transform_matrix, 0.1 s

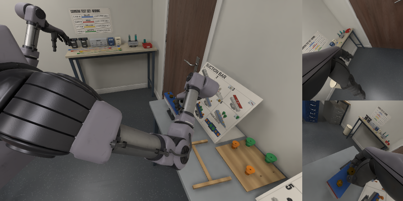R 551 -365 104, 0 -1 -100, 52 85 -1, 20, tips 15 29 124, 22 64 125, 5 63 125, -11 40 65, -27 38 59. L 593 425 346, 0 0 -100, -100 0 0, 96, tips 15 12 123, 26 -105 124, 5 -106 125, -16 -106 122, -40 -102 103. Base. Camera -51 -409 623, 74 27 -62, 35 -94 1
right matrix: -0.851 0.525 -0.005 0.551 0.525 0.851 -0.008 -0.365 0.000 -0.009 -1.000 0.104; gripper: 0.020; thumb: 0.015 0.029 0.124; index: 0.022 0.064 0.125; middle: 0.005 0.063 0.125; ring: -0.011 0.040 0.065; little: -0.027 0.038 0.059
left matrix: 0.000 -1.000 0.000 0.593 -1.000 0.000 -0.001 0.425 0.001 0.000 -1.000 0.346; gripper: 0.096; thumb: 0.015 0.012 0.123; index: 0.026 -0.105 0.124; middle: 0.005 -0.106 0.125; ring: -0.016 -0.106 0.122; little: -0.040 -0.102 0.103
base: 0.000 0.000 0.000

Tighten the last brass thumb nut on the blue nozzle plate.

right matrix: -0.513 0.858 -0.005 0.551 0.858 0.513 0.000 -0.363 0.002 -0.004 -1.000 0.104; gripper: 0.004; thumb: 0.018 0.050 0.117; index: 0.021 0.054 0.122; middle: 0.005 0.052 0.121; ring: -0.011 0.040 0.063; little: -0.027 0.038 0.057
left matrix: 0.001 -1.000 0.000 0.592 -1.000 -0.001 0.000 0.425 0.000 0.000 -1.000 0.346
